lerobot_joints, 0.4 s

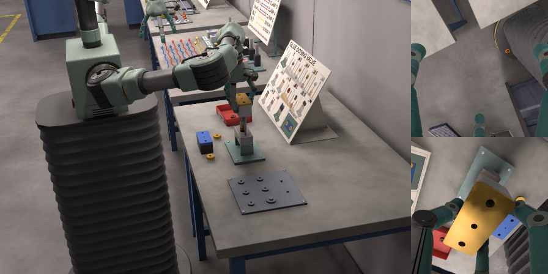R joints 108 42 -95 110 -116 109 37, 479 -196 192, 9 -1 -100, -99 8 -9, 56, tips 0 -32 152, 30 23 150, -29 24 150. L joints -3 125 28 123 -82 107 -82, 305 336 323, 0 0 -100, 0 -100 0, 142, tips 0 82 147, 71 -41 147, -71 -41 147. Torso joints 355. Base. Camera 21 -1684 864, 19 87 -45, 97 -25 -7
{"right_j1.pos": 107.6, "right_j2.pos": 42.1, "right_j3.pos": -95.4, "right_j4.pos": 109.9, "right_j5.pos": -116.3, "right_j6.pos": 109.5, "right_j7.pos": 36.9, "right_grip.pos": 39, "right_thumb_x.pos": 0.0, "right_thumb_y.pos": -32.2, "right_thumb_z.pos": 151.5, "right_index_x.pos": 30.0, "right_index_y.pos": 23.4, "right_index_z.pos": 150.1, "right_middle_x.pos": -29.0, "right_middle_y.pos": 23.6, "right_middle_z.pos": 149.8, "left_j1.pos": -2.9, "left_j2.pos": 125.4, "left_j3.pos": 27.9, "left_j4.pos": 122.9, "left_j5.pos": -81.9, "left_j6.pos": 106.6, "left_j7.pos": -81.6, "left_grip.pos": 100, "left_thumb_x.pos": 0.0, "left_thumb_y.pos": 82.0, "left_thumb_z.pos": 146.6, "left_index_x.pos": 71.1, "left_index_y.pos": -41.1, "left_index_z.pos": 146.5, "left_middle_x.pos": -71.1, "left_middle_y.pos": -41.0, "left_middle_z.pos": 146.5, "t1.pos": 354.8, "forward.pos": 0.0, "left.pos": 0.0, "turn_left.pos": 0.0}

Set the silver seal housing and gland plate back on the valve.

{"right_j1.pos": 106.3, "right_j2.pos": 42.2, "right_j3.pos": -95.5, "right_j4.pos": 110.4, "right_j5.pos": -117.1, "right_j6.pos": 108.5, "right_j7.pos": 37.8, "right_grip.pos": 29, "right_thumb_x.pos": 0.0, "right_thumb_y.pos": -6.7, "right_thumb_z.pos": 143.5, "right_index_x.pos": 22.2, "right_index_y.pos": 6.6, "right_index_z.pos": 146.8, "right_middle_x.pos": -21.4, "right_middle_y.pos": 7.6, "right_middle_z.pos": 146.4, "left_j1.pos": -2.8, "left_j2.pos": 125.4, "left_j3.pos": 27.9, "left_j4.pos": 123.0, "left_j5.pos": -82.0, "left_j6.pos": 106.6, "left_j7.pos": -81.6, "left_grip.pos": 100, "left_thumb_x.pos": 0.0, "left_thumb_y.pos": 82.0, "left_thumb_z.pos": 146.6, "left_index_x.pos": 71.1, "left_index_y.pos": -41.1, "left_index_z.pos": 146.5, "left_middle_x.pos": -71.1, "left_middle_y.pos": -41.0, "left_middle_z.pos": 146.5, "t1.pos": 354.9, "forward.pos": 0.0, "left.pos": 0.0, "turn_left.pos": 0.0}
